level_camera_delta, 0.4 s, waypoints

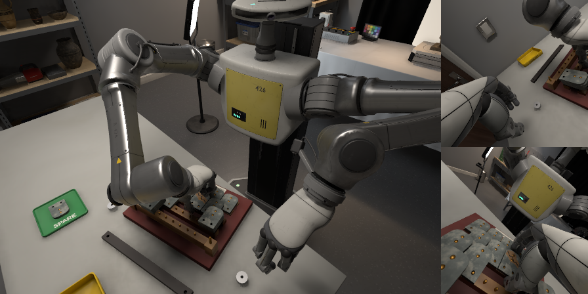R -79 540 436, 2 100 6, 52 -6 85, 60, tips 12 13 134, 26 89 136, 7 90 135, -10 43 71. L 92 462 240, 0 100 0, 79 0 61, 35, tips 14 -25 134, 25 -76 135, 7 -77 135, -11 -43 71. Base. Camera 589, -2 64 77, 100 4 0

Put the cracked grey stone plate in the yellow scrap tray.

R500505500500500500501t500500500i500500500m500500500r500500500 L500500500500500500501t500500499i500500500m500500499r500500500 B500500500
